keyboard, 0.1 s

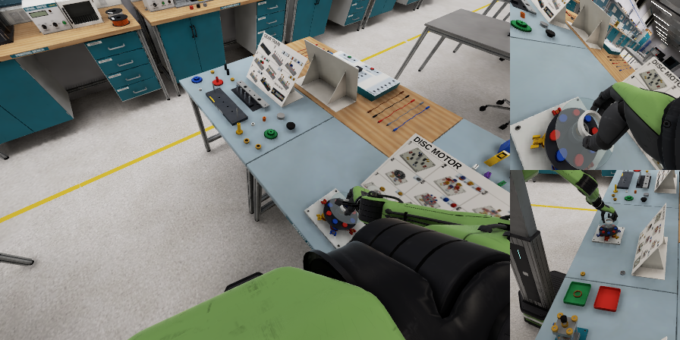R 358 687 302, 1 100 1, 48 -1 88, 48, tips 15 12 124, 24 75 125, 6 75 125, -10 43 55. Base. Head -22 56. Camera 816, 0 83 56, 100 0 0

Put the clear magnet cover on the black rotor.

> a1 f4 x15
